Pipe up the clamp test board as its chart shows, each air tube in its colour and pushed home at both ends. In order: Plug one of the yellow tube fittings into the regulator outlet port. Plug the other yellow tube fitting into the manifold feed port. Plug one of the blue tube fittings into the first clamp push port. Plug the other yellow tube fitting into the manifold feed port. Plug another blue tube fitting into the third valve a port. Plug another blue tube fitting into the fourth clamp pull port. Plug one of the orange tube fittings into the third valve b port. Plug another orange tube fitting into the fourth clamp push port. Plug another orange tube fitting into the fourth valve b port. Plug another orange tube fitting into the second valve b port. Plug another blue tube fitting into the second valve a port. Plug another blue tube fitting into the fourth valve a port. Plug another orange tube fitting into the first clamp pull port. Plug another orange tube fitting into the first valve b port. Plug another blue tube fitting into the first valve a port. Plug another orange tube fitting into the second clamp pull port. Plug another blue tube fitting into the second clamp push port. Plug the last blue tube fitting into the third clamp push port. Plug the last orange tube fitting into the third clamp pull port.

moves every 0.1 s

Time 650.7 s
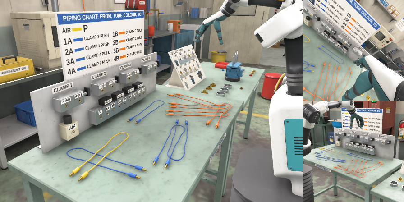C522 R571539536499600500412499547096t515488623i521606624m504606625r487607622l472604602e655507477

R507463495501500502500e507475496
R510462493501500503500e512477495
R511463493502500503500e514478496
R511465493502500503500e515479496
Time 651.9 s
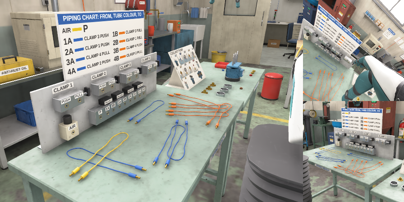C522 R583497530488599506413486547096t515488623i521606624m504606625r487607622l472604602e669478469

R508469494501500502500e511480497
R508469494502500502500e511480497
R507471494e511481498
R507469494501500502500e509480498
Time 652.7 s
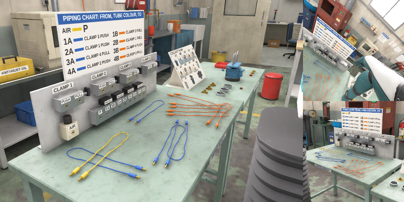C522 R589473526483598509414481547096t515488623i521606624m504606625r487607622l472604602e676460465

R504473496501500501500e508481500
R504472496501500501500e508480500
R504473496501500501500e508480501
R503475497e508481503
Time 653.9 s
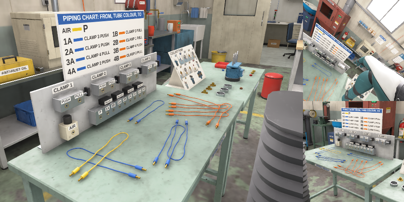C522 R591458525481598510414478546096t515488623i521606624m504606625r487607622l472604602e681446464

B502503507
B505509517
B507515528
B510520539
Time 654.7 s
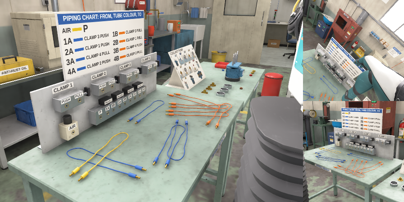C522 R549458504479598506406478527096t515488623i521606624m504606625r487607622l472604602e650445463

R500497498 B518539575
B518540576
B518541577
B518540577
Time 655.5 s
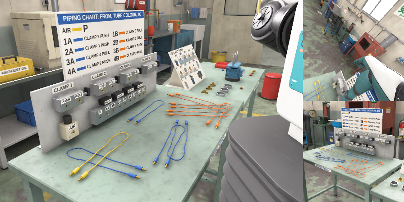C522 R481458432479598496404478481096t515488623i521606624m504606625r487607622l472604602e591445443

B512524545
B509518536
B506512524
B503506513
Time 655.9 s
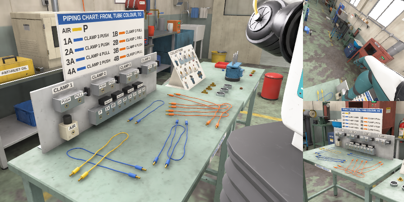C522 R471458413479598494406478472096t515488623i521606624m504606625r487607622l472604602e578446434

hold
hold
hold
hold
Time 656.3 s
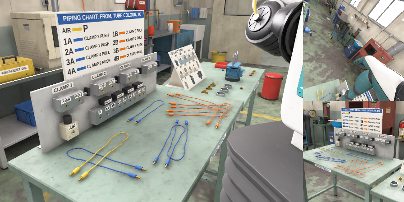C522 R472458414479598493407478472096t515488623i521606624m504606625r487607622l472604602e578446433

hold
hold
hold
hold
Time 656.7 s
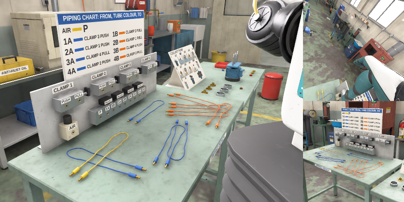C522 R472458413479598494406478472096t515488623i521606624m504606625r487607622l472604602e578445433

hold
hold
hold
Rm500499500
Ri498500500m500485500r500492501l500499501
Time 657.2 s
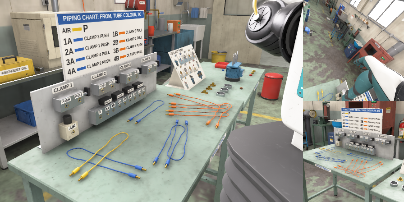C522 R472458413479598494407478472096t515488623i521606624m504606625r487607622l472604602e578445433

Ri496500500m500453485r500462496l502480507
Ri495500500m501445465r502437471l505448498
Rm502458453r502446450l507437471
Ri498500500m502482464r502473451l505458452
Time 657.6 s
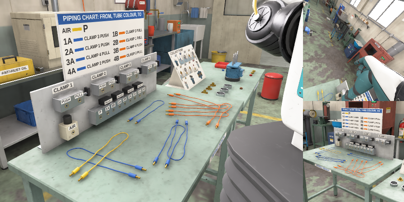C522 R472458413479598494406478472074t515488623i516605624m505549592r489545595l477552600e578445433

Rr501495472l502487461
Rl500500482
hold
R499499498m500500499r500500499l501500498
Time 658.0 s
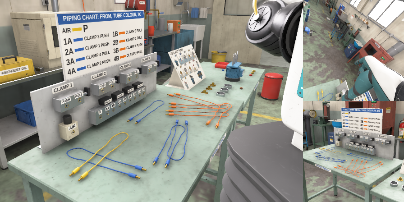C522 R472458413479598494407478472072t515488623i516605624m506544575r490540567l478538561e578445433

R497502500
R494506501500500499500
R490510504501501498500
R485515505501501498500
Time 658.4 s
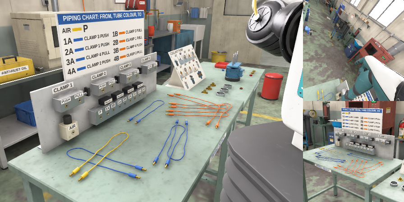C522 R470460415480598494406479473072t515488623i516605624m506544574r490540566l479539560e576446434

R481521507501501498500
R478527508501501497500
R475532510502501497500
R473537509502501497500
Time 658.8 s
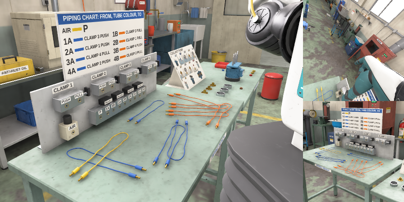C522 R462471419484599496405483473072t515488623i516605624m506544574r490540566l479539560e568451440

R472543509501501497500
R471548509501500497500
R471552507502500498500
R472557505502500498500
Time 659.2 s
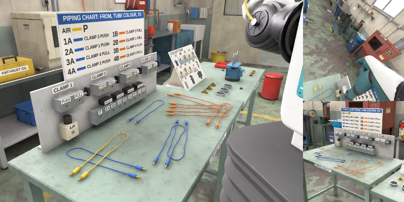C522 R450491423488599497404488474072t515488623i516606624m506544574r490540566l479539560e556461448

R474561503501500498500
R477564502500501498500
R480566500499502499500
R483566498497502499500
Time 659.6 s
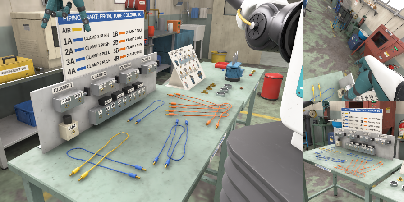C522 R440518425491600497404491475072t515488623i516606624m506544574r490540566l479539560e545478456

R486567496496504499500
R489566496495507499500
R493565495493509499500
R496562496491511500500
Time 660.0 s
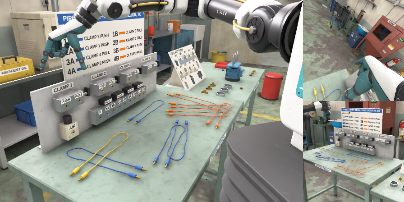C522 R435546423493599489402491484072t515488623i516606624m506544574r490540566l479539560e539499460

R499559497490514500500
R502557498489516499500e505555502
R506555498489516499500
R508551497489516499500e512547498
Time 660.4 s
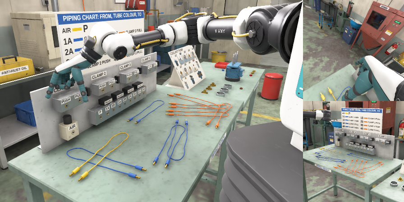C522 R436571422491597476401492506072t515488623i516606624m506544574r490540566l479539560e541523461

R510547497489516500500e515542496
R512544497490516500500
R513537498491514500500
R514533497492513499500
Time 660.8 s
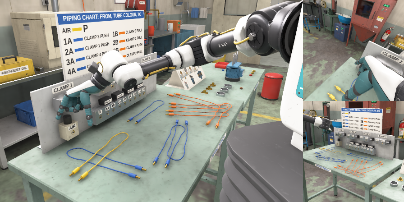C522 R440589421484592464404495529072t515488623i516606624m506544574r490540566l479539560e547539459

R514529497492511500500
R513524497493510500500
R512520498495508500500
R509515498496507500500
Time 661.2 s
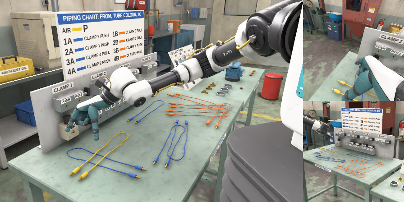C522 R445600420479588458410499543072t515488623i516606624m506544574r490540566l479539560e554549457

R507511498497505500500
R505507498498503500500
hold
hold
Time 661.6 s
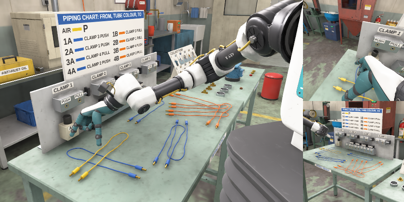C522 R447603419477587456412500547072t515488623i516606624m506544574r490540566l479539560e556552456

hold
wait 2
R500497498
hold
hold
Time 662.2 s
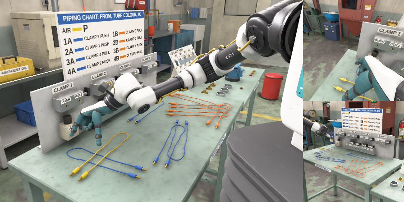C522 R447603419477587456412500547072t515488623i516606624m506544574r490540566l479539560e556552456

hold
R498504498t500511501i500489501
R496510495
R494517493t500514501i500486501
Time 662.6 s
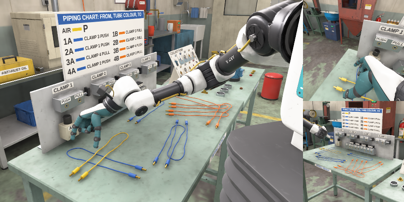C522 R446606418477587456412500547056t515498624i516595625m506544574r490540566l479539560e557557452

R492522491t500512500i500487500
R491524491500499500500t500513500i500486500
R491523491t500513500i500488500
R493521492500499500500t500512500i500488500
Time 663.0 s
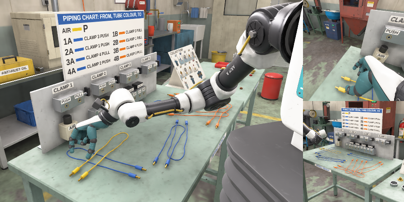C522 R442616415478587455411501546033t515513624i516579625m506544574r490540566l479539560e556572440

R494518492t500510500i500488500
R495513495t500509500i500495500
R496509497t500508500i500496500
R498504498t500502499i500495499
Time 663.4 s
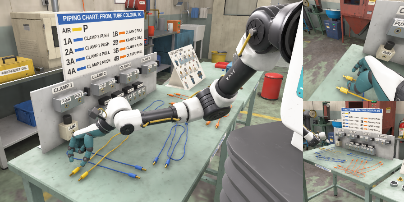C522 R440622413478587455411501546019t515523625i516571625m506544574r490540566l479539560e554578433

Rt501513497i502482496m500500498r500501498l500500498
Rt500504499i500496499m499500500r500501500l500500499
R501499499t501514497i501490497m500500498r500501498l500501498
Rt499495501i498509502m500500501r500500501l500500501
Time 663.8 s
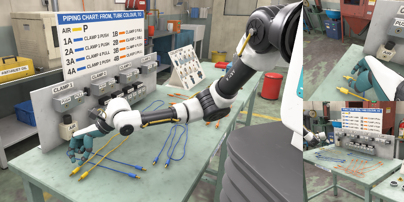C522 R440622413478587455411500546002t516534622i517559623m506544573r490541565l479539558e554578432

Rt499494502
Rt499492502
hold
hold
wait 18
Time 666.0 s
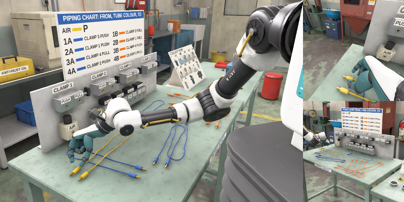C522 R440622413478587455411500546014t515526624i515568625m506544574r490540566l479539560e554578432

R500501499
R500503499500499500500
R499506498
R499509498
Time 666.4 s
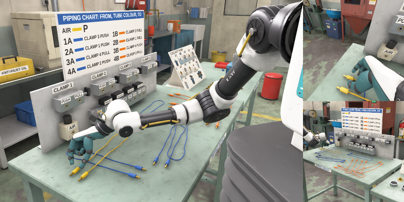C522 R440624413478587455411501545014t515526624i515568625m506544574r490540566l479539560e553579431

R499510498
R499510498500499500500
R500507498
R501505499
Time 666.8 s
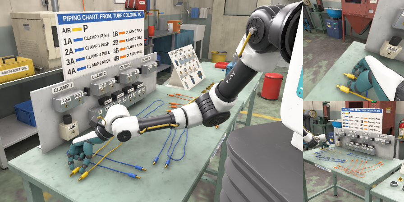C522 R439629412479587455410501544014t515526624i515568625m506544574r490540566l479539560e553581428

hold
hold
Rt500505500i500496500
hold
hold
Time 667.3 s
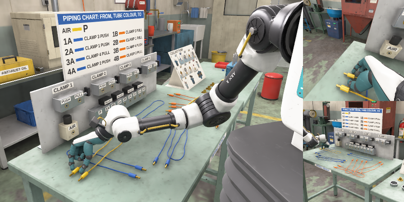C522 R439629412479587455410501544010t516529624i515565625m506543574r490540566l479539560e553581428

Rt499504500i500496500
Rt499503500i500496500
Rt499504500i500496500
Rt499504500i500496500
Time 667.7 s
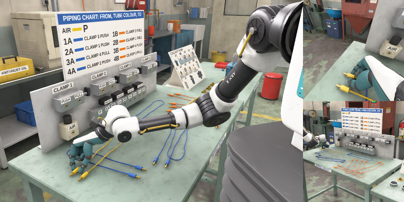C522 R439629412479587455410501544005t516532624i515561625m506543574r490540566l479539560e553581428

Rt499504500i500496500
Rt499504500i501495500
Rt499505500i500499500
R500496499500501500500t500511496i502490496m500500499r500500499l500500499
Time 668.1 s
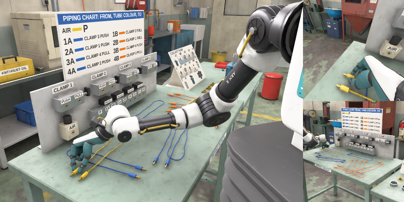C522 R439629412479587455410501544001t516534625i516558626m506543574r490540566l479539560e553581428

R500488500500503500500t501525489i504477489m500500497r500500497l501500498
R501480503500507501500t503531484i506469483l501500497
R504477507500512501500t503524489i504476488m500500497r500500497
R505480509500516500500t503514494i501484493m500500497r500500497l501501497
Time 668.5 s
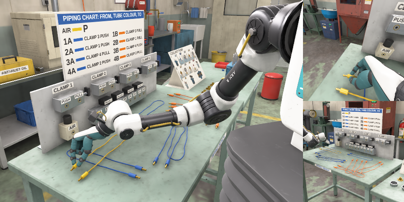C522 R440623414474586457415500553000t514539623i517557625m506544571r490540563l479539557e555579430

R505484509500517500500t504515494i502483493m500500497r500500497
R504488508500517500500t505520492i504480491m500500497r500500497l500500498
R504491508500517500500t505524490i505477489m500500497r500500497l500500498
R503492508501517500500t504528487i505474487m500500497l500500498
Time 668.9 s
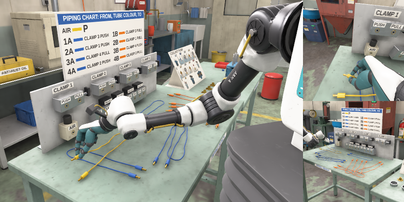C522 R441618418464586464430501572000t516537624i516556625m506544567r490540560l479539554e556580430

R503493509501517500500t503522491i504479491m500500497r500501497l500501498
R503494509500517500500t503520492i504481492m500500497l500501498
R503494508500517500500i504480491
R503495509500517500500t503514495i500485494m500501498r500501499l500501499
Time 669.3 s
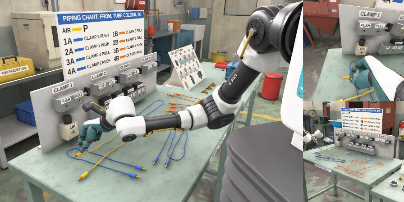C522 R442616423457586474450500586000t515543622i521551623m506544564r490541557l478541552e555582426

R502496509500517500500t502511496i499489495l500501499
R501497510501517500500t501496502i499505502m500500505r500500504l500499503
R501497510501517500500t501499502i499502502m500499512r500499510l501498509
R502499509500517499500i498501502l501498508
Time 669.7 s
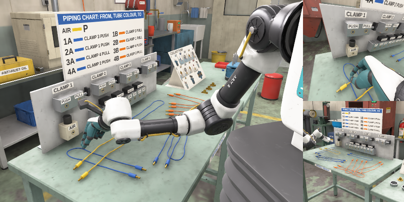C522 R443615428452586486472500596000t514540623i517554625m506544568r490541561l479540555e552585421

R501498509500517500500t502502501i500497501m500500506
R501499509500517500500t502505499i501494498r500500501
R501499510500517500500t503520492i504479491m500500498r500500498l500500498
R501499510500517500500t505533483i507468482m500500497r500500497
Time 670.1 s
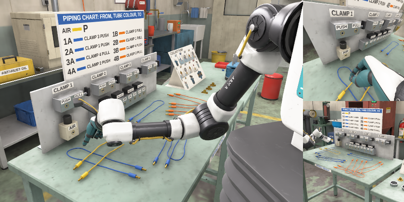C522 R443615432450586497496501600000t515542624i517552625m506544574r490540566l479539559e548586416

R500498510501517499500t506537479i508465478m500500497r500500497l501500497
R499499510501517499500t506536480m500500497r500500497l501500497
R498500510500517500500t507535480m500500497r500500497
R497500511500517500500m500500497r500500497l500500498
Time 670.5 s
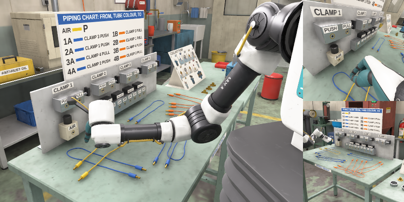C522 R442615437451587510520501598000t511545623i517551625m506544570r491540562l480539555e540585411

R496500512500517500500m500500497r499500497l500500498
R495500511500517500500m500500497l500500498
R494501510500515500500t509533481m500500497r500501497l500501498
R493501509501513500500m500500497
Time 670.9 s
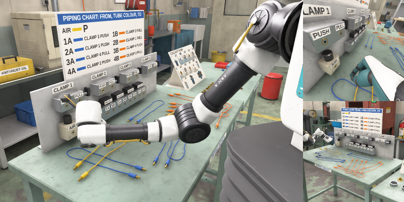C522 R440616443454587520542501591000t511545623i517551625m506544566r490540559l479539553e531582406

R492502509501510500500m500500497r500501498l500501499
R493501507500507500500m500501498r500501499l500501499
R496499504r499501499
Rm500501499l500501499
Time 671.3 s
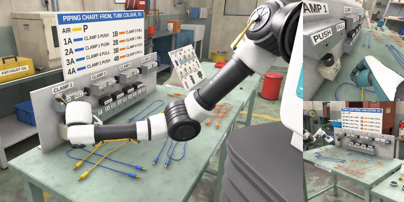C522 R437617446457587525552500586000t511545623i517551625m506545563r490542557l479541552e524579404

Rr500501499
Rr500501499
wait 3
R502498500
hold
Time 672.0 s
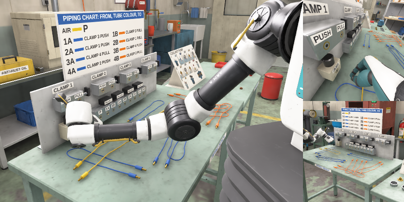C522 R437617446457587525552500586000t511545623i517551625m506545562r490543556l478541551e524579404

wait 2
Rt509532482i507468480
Rt506518492i503484492m500500501
Rt503490503i499515503m500499505r500499502l500500501
Rt501466504i497538503m500499506r500499504l501499503
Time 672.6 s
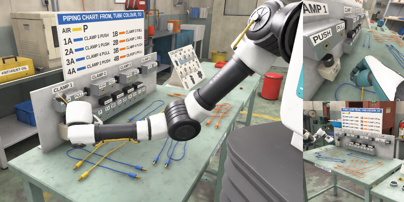C522 R437617446457587525551500586000t513542624i517557626m506544565r490542557l478541551e525579404

Rt500452502i497548499m500499509r500500506l501497504
Rt502456499i499538497m500500504r500499504l501498507
Rt503471496i501521496m500500505r500497504
Rr500498504
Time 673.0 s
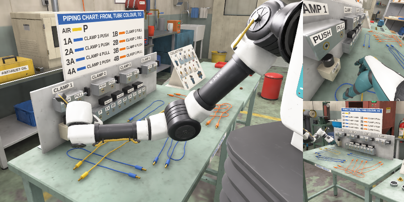C522 R437617446457587525552500586067t515492624i515603625m506544573r490540563l479539558e525579404

hold
Rl500500501
Rt500504501i500497501r500501501
R504497497500497500500t500515501i500483499
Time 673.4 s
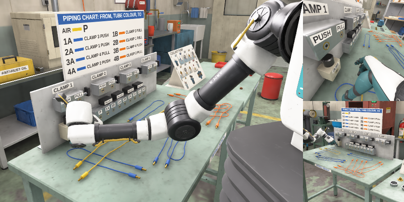C522 R437617446457587525551500586070t515489623i515605624m506544574r490540565l479539559e525579404

R508495495500493500500t500515500i500483498
R510494494500489500500t500512497i500487494
R510493492500485500500t500508492i501488484
R509493491500483500500t501511484i501489486
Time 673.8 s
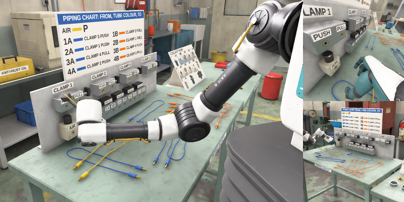C522 R440615443453587517536500593039t516508619i516580614m506544574r490540566l479539560e532582408

R508495491500482500500t500509486i501490490
R506496491500482500500t501511490i501491497
R504496490500482500500t500511496i500494499
R503496490500482501500t501510499i500495500
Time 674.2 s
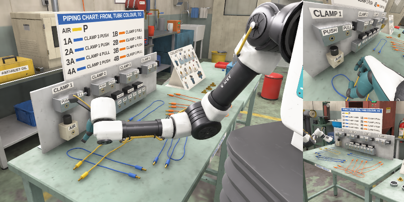C522 R442614439451587505511500599020t517522607i517570608m506544574r490540566l479539560e542584415

R503497491500482501500t500501499i501496499
R503498491500482500500t499494500i500499500
R502497491500482500500t500499499i500499500
R501498490500482500500t501503500
